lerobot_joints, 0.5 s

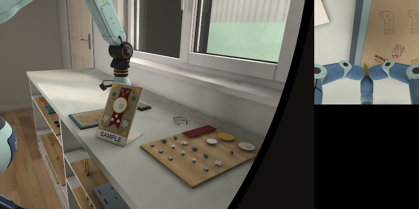R joints -12 38 103 -3 30 -57, 464 102 43, 0 0 -100, 32 95 0, 7, tips 0 -12 133, 10 6 133, -10 6 133. Torso joints 258. Base. Camera 60 -740 373, 55 78 -31, 83 -56 4
{"j1.pos": -11.6, "j2.pos": 37.7, "j3.pos": 103.4, "j4.pos": -3.5, "j5.pos": 30.2, "j6.pos": -57.1, "grip.pos": 5, "thumb_x.pos": 0.0, "thumb_y.pos": -11.7, "thumb_z.pos": 132.5, "index_x.pos": 10.3, "index_y.pos": 6.1, "index_z.pos": 132.7, "middle_x.pos": -9.6, "middle_y.pos": 6.0, "middle_z.pos": 132.7, "t1.pos": 257.9, "forward.pos": 0.0, "left.pos": 0.0, "turn_left.pos": 0.0}

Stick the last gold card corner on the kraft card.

{"j1.pos": -11.5, "j2.pos": 41.1, "j3.pos": 102.7, "j4.pos": -3.4, "j5.pos": 27.6, "j6.pos": -64.0, "grip.pos": 3, "thumb_x.pos": 0.0, "thumb_y.pos": -10.0, "thumb_z.pos": 131.5, "index_x.pos": 9.3, "index_y.pos": 5.8, "index_z.pos": 132.5, "middle_x.pos": -8.0, "middle_y.pos": 4.6, "middle_z.pos": 131.3, "t1.pos": 257.8, "forward.pos": 0.0, "left.pos": 0.2, "turn_left.pos": 0.0}
